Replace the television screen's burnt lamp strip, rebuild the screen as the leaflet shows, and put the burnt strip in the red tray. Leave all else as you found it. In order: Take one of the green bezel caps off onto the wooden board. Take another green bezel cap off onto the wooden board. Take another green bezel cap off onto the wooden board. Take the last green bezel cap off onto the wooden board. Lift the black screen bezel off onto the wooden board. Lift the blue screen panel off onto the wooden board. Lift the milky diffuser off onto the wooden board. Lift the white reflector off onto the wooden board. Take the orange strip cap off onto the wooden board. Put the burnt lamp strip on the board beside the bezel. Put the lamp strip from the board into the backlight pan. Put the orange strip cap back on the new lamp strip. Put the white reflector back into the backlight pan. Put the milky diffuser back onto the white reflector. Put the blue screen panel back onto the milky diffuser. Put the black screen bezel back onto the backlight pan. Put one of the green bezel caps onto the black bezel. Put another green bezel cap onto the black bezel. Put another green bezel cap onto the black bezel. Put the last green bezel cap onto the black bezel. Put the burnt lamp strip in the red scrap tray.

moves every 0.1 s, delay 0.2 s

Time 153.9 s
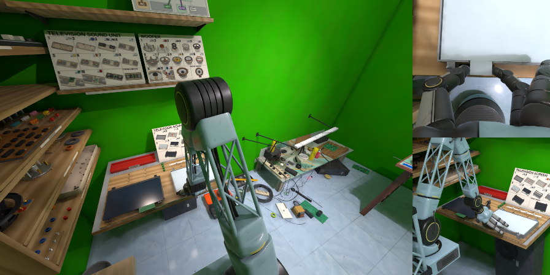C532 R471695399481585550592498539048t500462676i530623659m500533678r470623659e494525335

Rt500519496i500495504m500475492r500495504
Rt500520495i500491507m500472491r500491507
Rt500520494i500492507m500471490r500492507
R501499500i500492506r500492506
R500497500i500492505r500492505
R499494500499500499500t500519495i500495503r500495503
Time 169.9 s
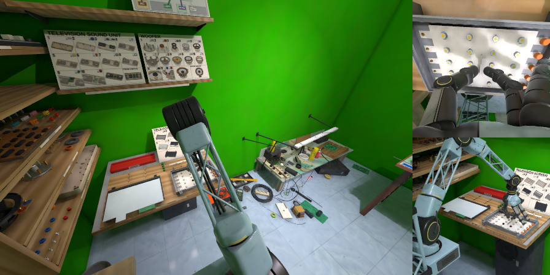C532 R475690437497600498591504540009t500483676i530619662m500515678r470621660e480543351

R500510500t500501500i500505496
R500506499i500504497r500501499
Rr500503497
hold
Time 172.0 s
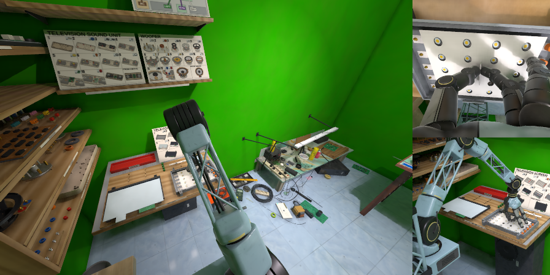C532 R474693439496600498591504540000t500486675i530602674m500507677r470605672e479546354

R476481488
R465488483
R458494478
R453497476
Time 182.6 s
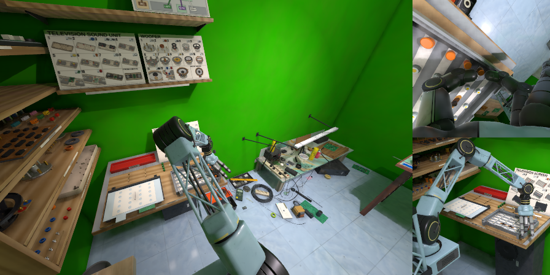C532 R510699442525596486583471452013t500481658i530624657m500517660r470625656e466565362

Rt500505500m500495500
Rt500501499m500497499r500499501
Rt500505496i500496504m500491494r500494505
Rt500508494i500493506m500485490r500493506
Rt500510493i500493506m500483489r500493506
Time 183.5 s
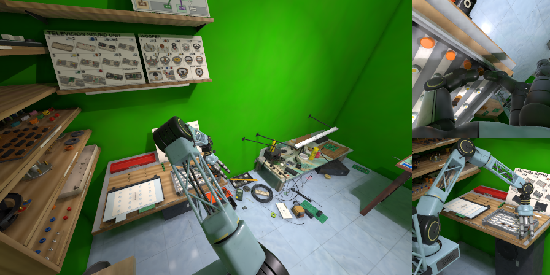C532 R510699442525596486583471452008t500483658i530616664m500514661r470615665e466565362

Ri500492505r500492505
Ri500492505r500493504
Ri500492505r500493504
hold
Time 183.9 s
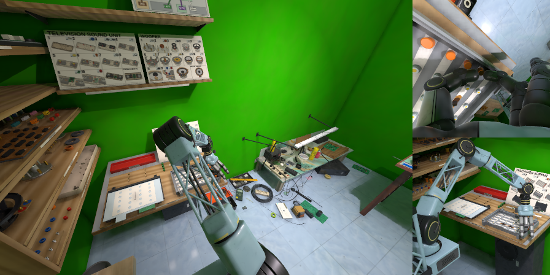C532 R510699442525596486583471452008t500483658i530607670m500514661r470606671e466565362

R501499500
R501498500i500499500r500497501
R501495500
R501490501
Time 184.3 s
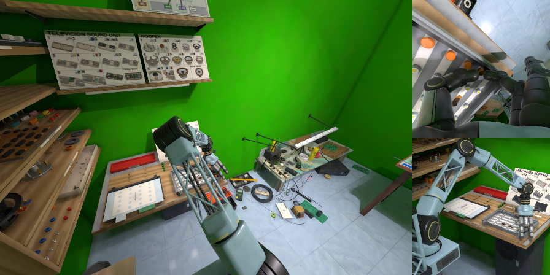C532 R510699442525596486583471452008t500483658i530599675m500514661r470600674e466565362

R500484501i500498501r500497501
R498481503500498500500
R495480507500495500500
R493481511500492500500
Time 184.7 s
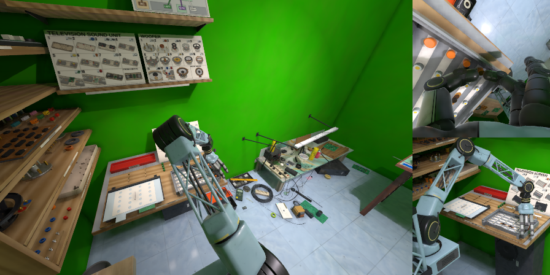C532 R511694443525596486583471452007t500483658i530598675m500514661r470596676e466562360

R490487517500489500500
R486492522500485500500
R484497526500483500500
R484499527500482500500
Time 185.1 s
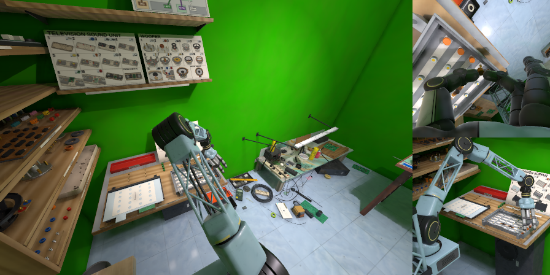C532 R507687449526596489589472464007t500483658i530597676m500514661r470595676e467561360

R485501528500482500500
R485501528500482501500
R485500528501482501500
R485500528501482501500
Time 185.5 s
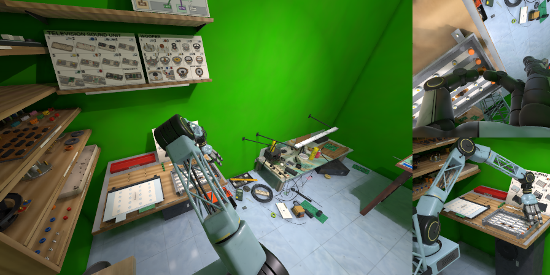C532 R500687460528596496595471489007t500483658i530597676m500514660r470595676e468565364

R485500528501482500500
R484501528501482500500
R485501526501483501500
R486504524501484501500
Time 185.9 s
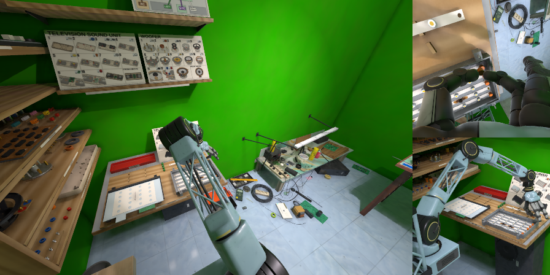C532 R494687471528596502595472511007t500483658i530597676m500514660r470595676e470567367

R489510521501487501500
R490515516500490500500
R495517510500493500500
R498518505501496501500
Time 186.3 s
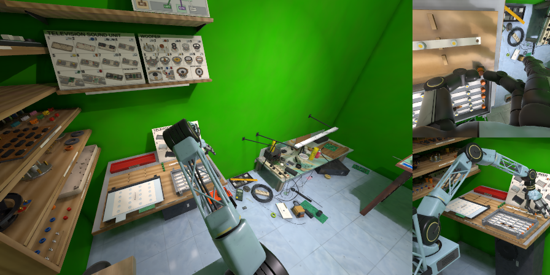C532 R488689481526596509590472533007t500483658i530597676m500514660r470595676e471572371

R500513502
R500508500
R500504500
hold
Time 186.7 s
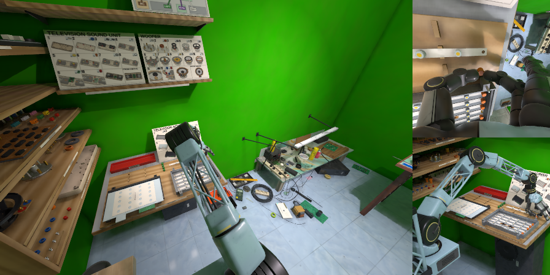C532 R487696484525596511588473539007t500483658i530597676m500514660r470595676e472577374

hold
R500502500
R500505500
R500507500
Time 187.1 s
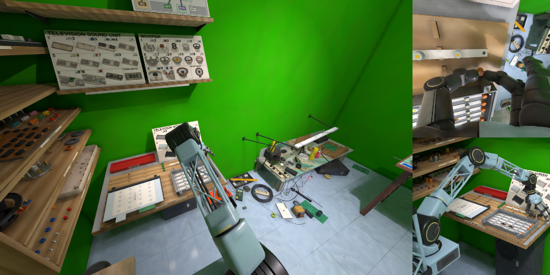C532 R487697484525596511588473539007t500483658i530597676m500514660r470595676e472577374

R500506499
R500505499
R500503500
hold
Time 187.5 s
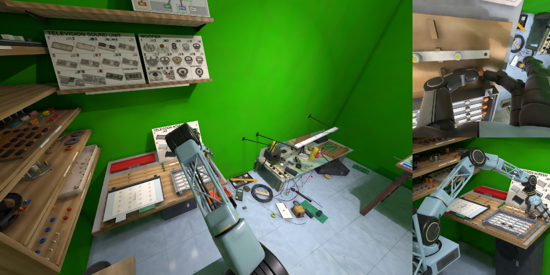C532 R487700484525596511588473539007t500483658i530597676m500514660r470595676e471578375

R500500500
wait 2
Rt500508495i500499500m500486492
Rt500503499m500495498
Rt500499500i500501500m500501500
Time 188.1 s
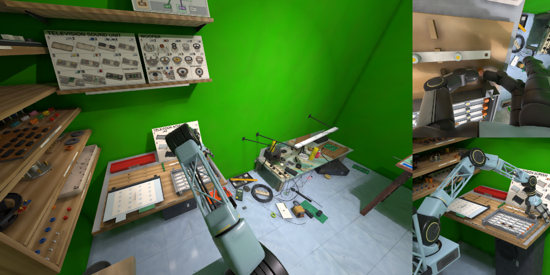C532 R487700484525596511588473539007t500483658i530596676m500514660r470595676e471579375

Ri500501500
Rt500498500
Rm500502500
Rt500496500i500511494m500504500r500512494
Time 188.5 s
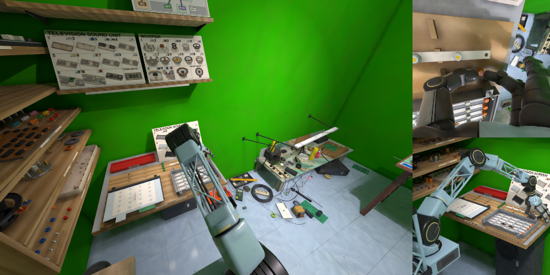C532 R487700484525596511588473539009t500483658i530597676m500514661r470595676e471579375

Ri500519488m500505500r500520489
Ri500520487r500520488
Ri500514490r500516489
Ri500510492r500511491
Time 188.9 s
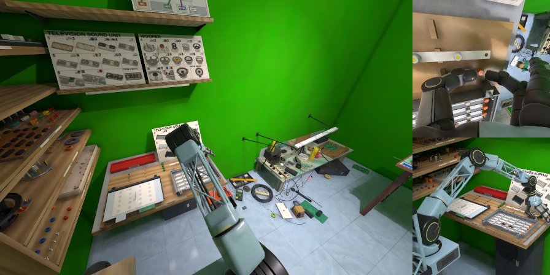C532 R487700484525596511588473539016t500479659i530610668m500519661r470610669e471579375

R500498500r500507494
R500496500i500504496r500503497
R499492499r500505496
R499488498
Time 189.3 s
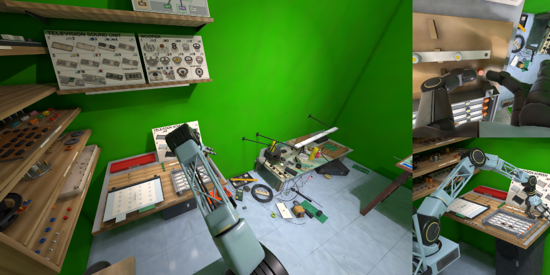C532 R487700484525596511588473539018t500478658i530623659m500520661r470621660e471579375

R499480496i500501499r500503497
R498474491
R495472481499500501500
R492475471498500502500t500501499m500499499
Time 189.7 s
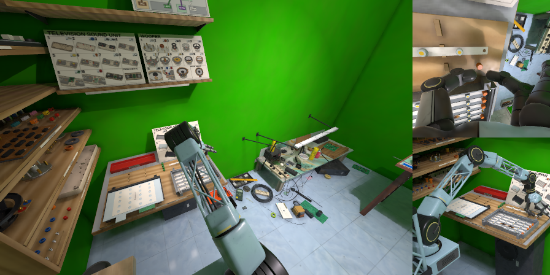C532 R486692482525596512588473539018t500478658i530624657m500520661r470625657e471573371

R490482461498500503500t500502499i500499501m500496498r500498501
R489490453498500503500i500501500m500498500r500500501e494467469
R488495448498500503500i500500501m500497499e494469468
R487498447498500504500t500505497i500495505m500492496r500497503e497470469
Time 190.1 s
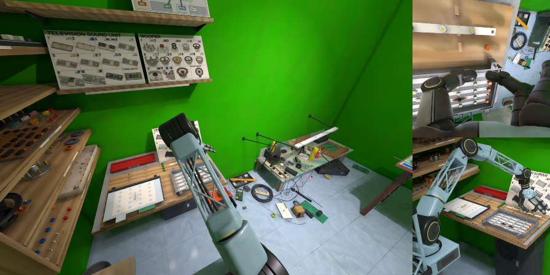C532 R482684467521597510589477539015t500479658i530624657m500517659r470623658e470558360

R486500446497500504500t500499500i500499500m500499500r500501500e500471470
R487501446497500504500t500503499i500499501m500495499r500497503
R487502447497500503500t500499502i500505496m500504503r500502498
R489503450497500503500
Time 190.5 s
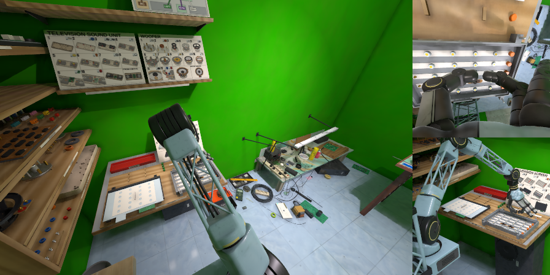C532 R477684447516598508590482540009t500481657i530620661m500514658r470624658e470549350

R490505458498500503500t500499501r500502498
R493508469m500502500
R496508481498501501500
R497507490
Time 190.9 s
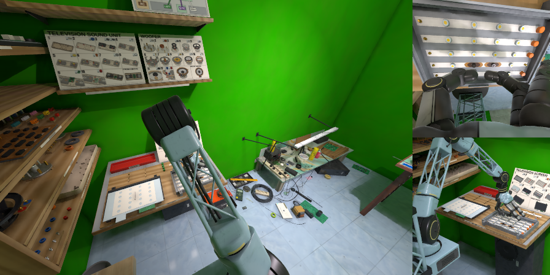C532 R473686427511599506590487541012t500481658i530623659m500516660r470624657e471539339

R499504497499500501500
R500501499
hold
hold
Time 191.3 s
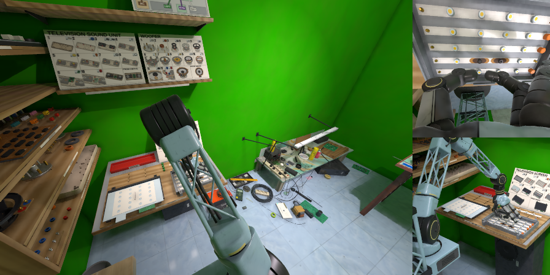C532 R472688423511599505591488540013t500481658i530623659m500517660r470624657e471538338

R500506502
R500513503
R499520504
R499522503
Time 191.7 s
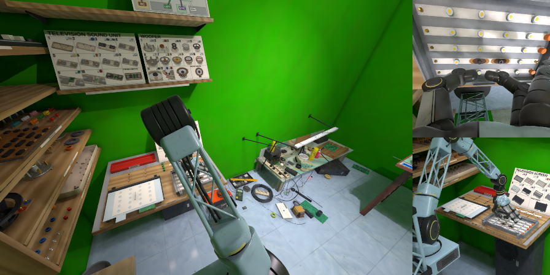C532 R472691424510599504591489540013t500481658i530623659m500517660r470624657e470540339

R500520501
R500516501
R500510501
R500506500
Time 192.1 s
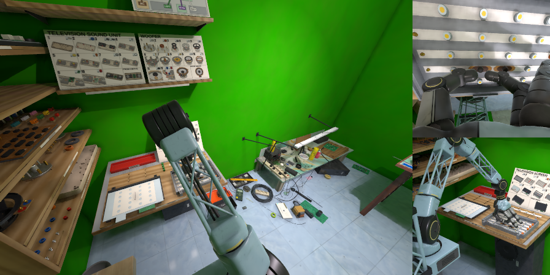C532 R471698425511599504591489540013t500481658i530623659m500517660r470624657e469544343

hold
hold
Rt500502500i500502498m500499500
Rt500505500m500495500
